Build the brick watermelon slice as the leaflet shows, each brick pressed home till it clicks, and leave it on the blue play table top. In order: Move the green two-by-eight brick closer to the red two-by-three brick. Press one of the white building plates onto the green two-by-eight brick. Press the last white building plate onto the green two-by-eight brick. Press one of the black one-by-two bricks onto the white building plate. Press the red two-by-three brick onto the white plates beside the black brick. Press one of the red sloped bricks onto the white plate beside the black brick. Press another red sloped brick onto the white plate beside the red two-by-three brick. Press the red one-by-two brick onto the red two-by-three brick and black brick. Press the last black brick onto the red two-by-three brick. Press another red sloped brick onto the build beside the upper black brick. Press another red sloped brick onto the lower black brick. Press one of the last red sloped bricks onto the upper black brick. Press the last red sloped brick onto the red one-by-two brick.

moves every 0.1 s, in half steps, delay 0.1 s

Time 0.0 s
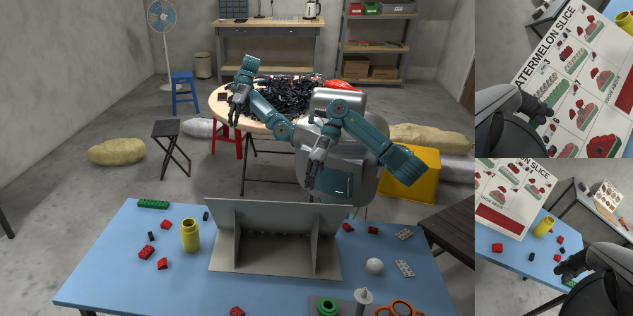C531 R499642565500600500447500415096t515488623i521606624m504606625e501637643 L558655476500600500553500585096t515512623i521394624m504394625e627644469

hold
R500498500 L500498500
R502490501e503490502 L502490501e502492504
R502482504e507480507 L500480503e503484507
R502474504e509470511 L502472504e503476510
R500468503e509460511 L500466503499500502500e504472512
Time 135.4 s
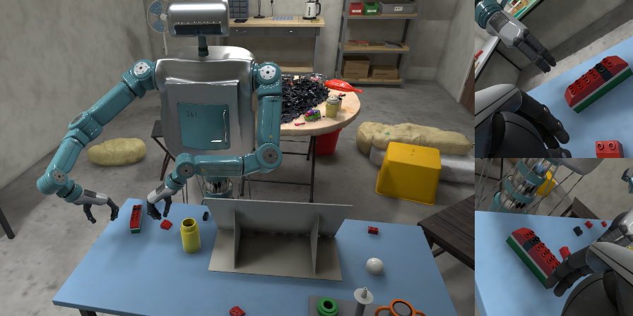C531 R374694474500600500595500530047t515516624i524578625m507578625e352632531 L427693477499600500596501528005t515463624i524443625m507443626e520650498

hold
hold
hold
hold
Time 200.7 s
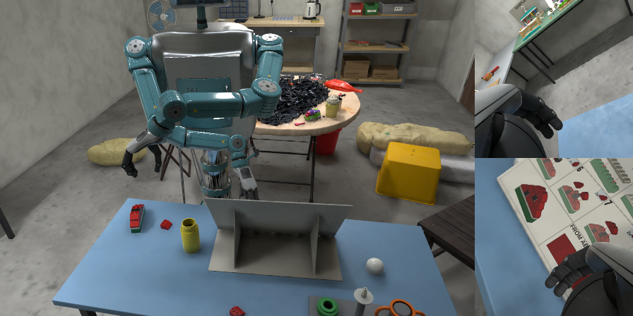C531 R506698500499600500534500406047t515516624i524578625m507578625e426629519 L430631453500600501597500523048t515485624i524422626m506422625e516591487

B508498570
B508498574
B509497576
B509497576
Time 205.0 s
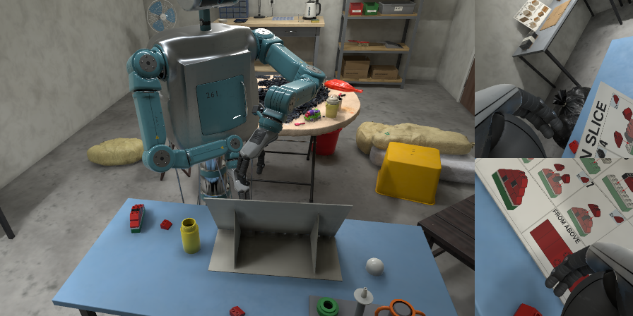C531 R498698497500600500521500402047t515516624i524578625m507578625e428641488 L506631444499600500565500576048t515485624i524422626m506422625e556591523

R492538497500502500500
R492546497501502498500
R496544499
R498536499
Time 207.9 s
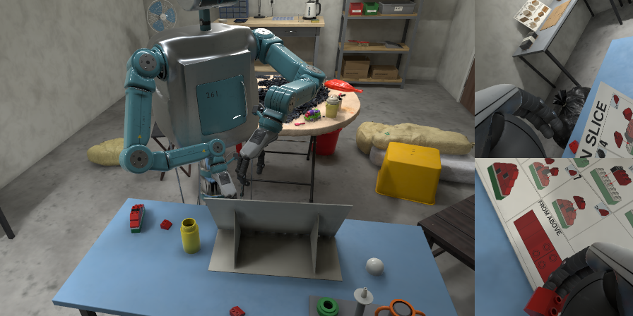C531 R484694487499600500539500408026t515526624i524568625m506567625e414635477 L506631444499600500565500576048t515485624i524422626m506422625e556591523

R402440452502452501500e371390443
R387458466500448503500e363376469
R379474480500446500500e363370496
R374488494500446500500e376370520
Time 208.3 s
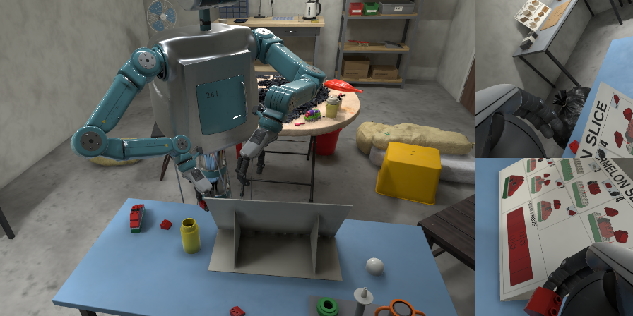C531 R461683479499600500570501429026t515526624i524568625m506567625e386613465 L506631444499600500565500576048t515485624i524422626m506422625e556590523

R374496501500446500500
R374500504500446500500
R378500506500448500500
R397504517502458501500
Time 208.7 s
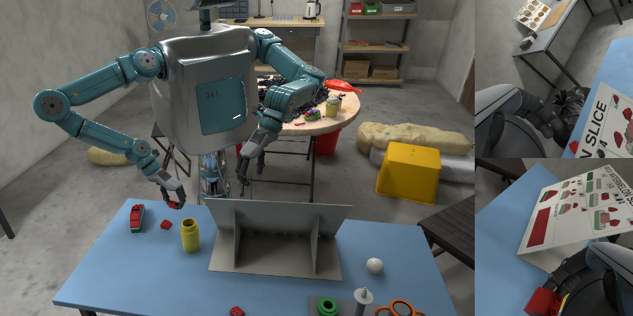C531 R434682479499600498592500462026t515526624i524568625m506567625e363586472 L506631444499600500565500576048t515485624i524422626m506422625e556591523

R420510526502468501500
R435512530502472501500
R437510534502474501500
R434510541500474500500
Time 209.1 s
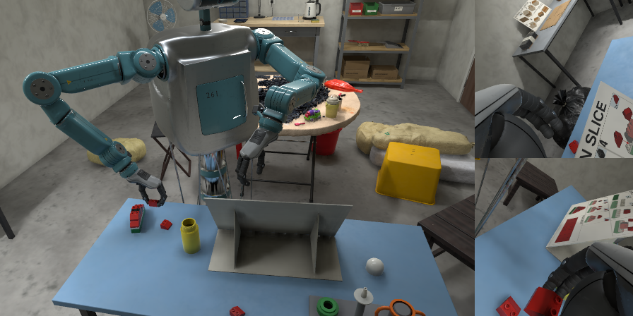C531 R417684484499600499599501486026t515526624i524568625m506567625e358574477 L506631444499600500565500576048t515485624i524422626m506422625e556591523

R435512547500472500500
R437512554500472500500
R439514555500476500500
R449516545502482501500
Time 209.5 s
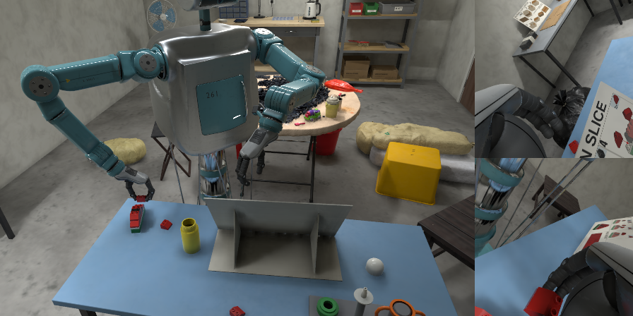C531 R401687496499600498600501507026t515526624i524568625m506567625e357572479 L506631444499600500565500576048t515485624i524422626m506422625e556591523

R470518525502490501500
R487518511500496500500
R498518503
R500516500
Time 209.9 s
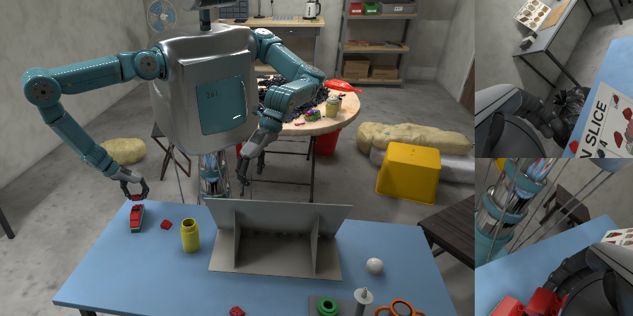C531 R397690500499600498599501512026t515526624i524568625m506567625e357574478 L506631444499600500565500576048t515485624i524422626m506422625e556591523

R501512498
R500510500
R500506500
hold
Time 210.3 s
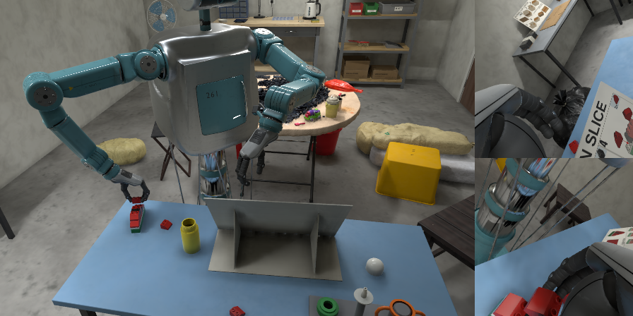C531 R397693500499600498599501512026t515526624i524568625m506567625e358577478 L506631444499600500565500576048t515485624i524422626m506422625e556591523

hold
R497508505
R494514508
R495518504503500500500
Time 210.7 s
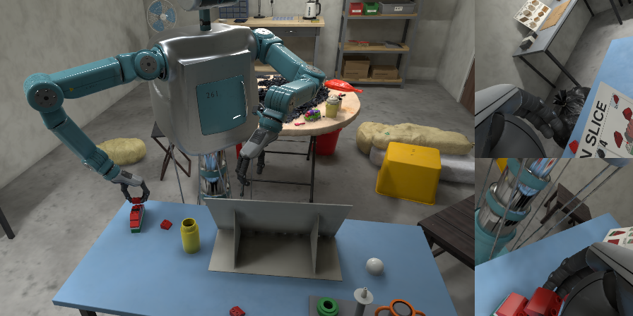C531 R397694501499600498599501512026t515526624i524568625m506567625e358578478 L506631444499600500565500576048t515485624i524422626m506422625e556591523

R498520499
R500518497500500500500
R500512497
R500508497
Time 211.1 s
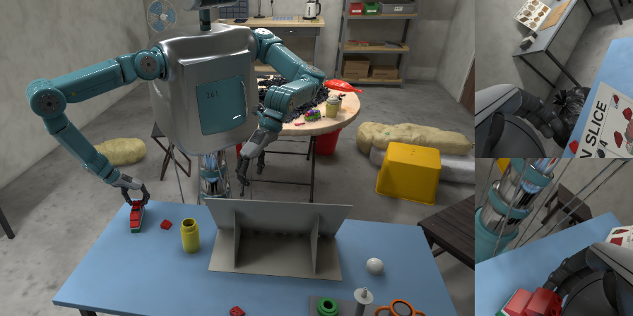C531 R396697500500600499599501512026t515526624i524568625m506567625e359582477 L506631444499600500565500576048t515485624i524422626m506422625e556591523

R501508496
R501506496
R501506498
hold
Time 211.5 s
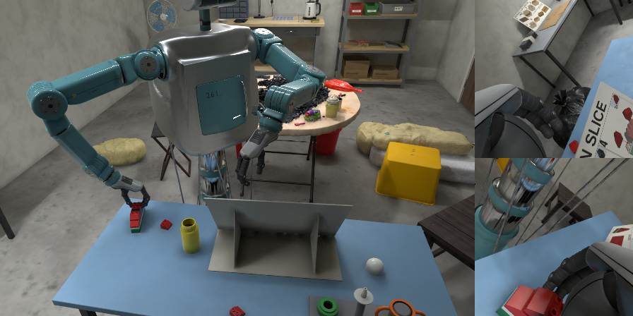C531 R396699500500600499599501512026t515526624i524568625m506567625e359583476 L506631444499600500565500576048t515485624i524422626m506422625e556591523

Ri499490497m500491497
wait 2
R499504502
R499508502
R499512502
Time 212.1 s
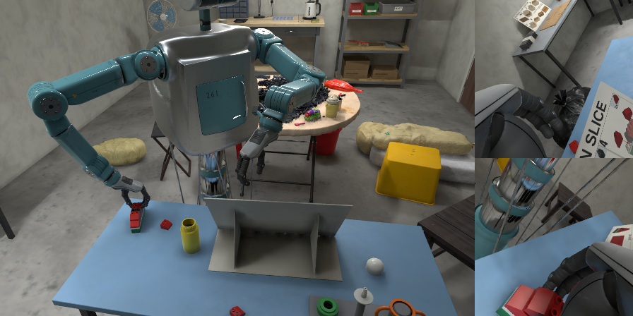C531 R397699500500600499599501512026t515526624i524567625m506567625e360584476 L506631444499600500565500576048t515485624i524422626m506422625e556591523

R497514500
R497514500
R497514500
R499514502
hold
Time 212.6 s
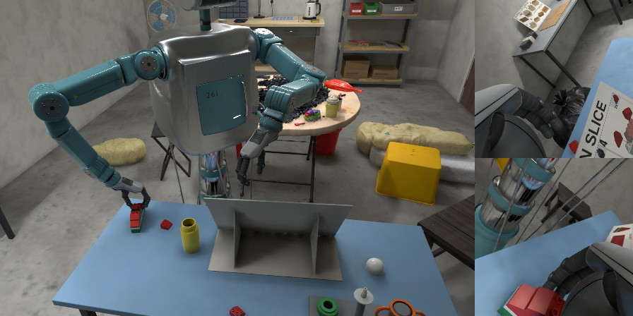C531 R397700500500600499599500512026t515526624i524567625m506567624e360585476 L506631444499600500565500576048t515485624i524422626m506422625e556591523

hold
R498510503t502515496i499493499m500493498
R499506502t500505499i500498499m500497499
R497504500t500499500i500501500m500501500
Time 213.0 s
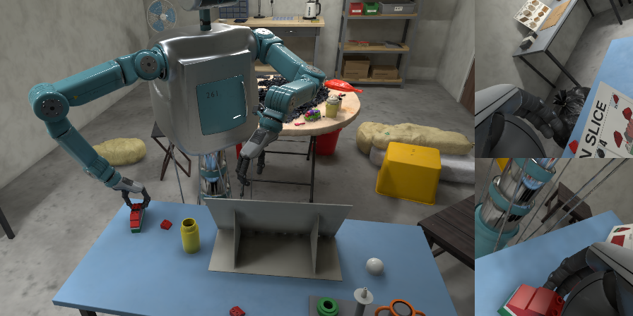C531 R397700500500600499599500512026t515526624i524567625m506567624e360585476 L506631444499600500565500576048t515485624i524422626m506422625e556591523

R497500500t500499500
Rt500498500i500502500m500502500
Rt500498500i500502500m500502500
Rt500495500i500506500m500507500
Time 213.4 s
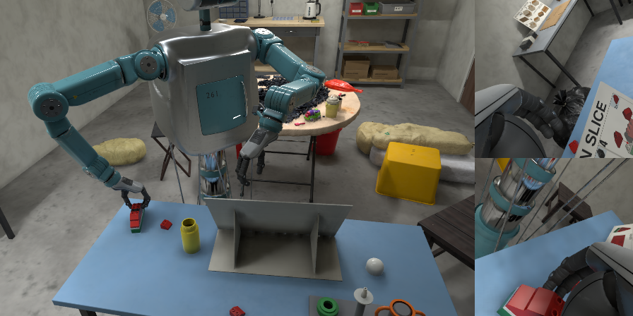C531 R396700500499600499599501512030t515523624i524569625m507569625e360585476 L506631444499600500565500576048t515485624i524422626m506422625e556591523

Rt500493500i500508500m500508500
Ri500507501m500507501
hold
R500496500
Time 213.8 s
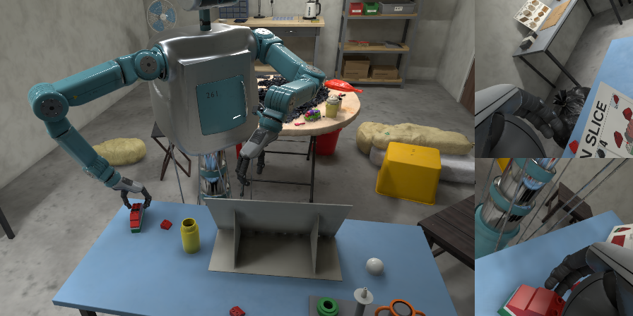C531 R396700500499600499599501512044t514517624i524576625m507576625e360585476 L506631444499600500565500576048t515485624i524422626m506422625e556591523

R499484502t501499501
R500470507
R498460540500494500500
R495456580500488500500
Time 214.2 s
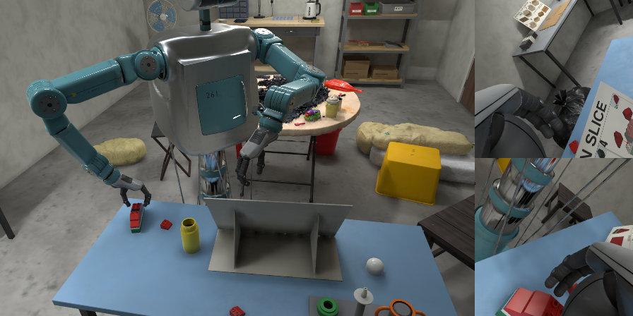C531 R396697501499600499599501512047t515515624i524578626m507578625e359581477 L506631444499600500565500576048t515485624i524422626m506422625e556591523

R491464606500482500500
R487476618500478500500
R488486621501474498500
R490490621501472498500
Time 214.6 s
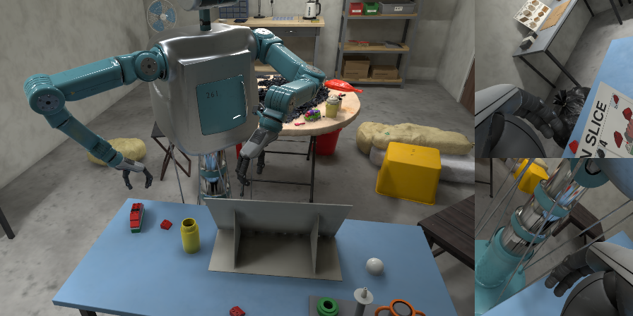C531 R394689522499600499597501524047t515515625i524578626m507578625e358580478 L506631444499600500565500576048t515485624i524422626m506422625e556591523

R506488619500470500500
R527486607500468500500
R558490556500468500500
R585492501500470500500
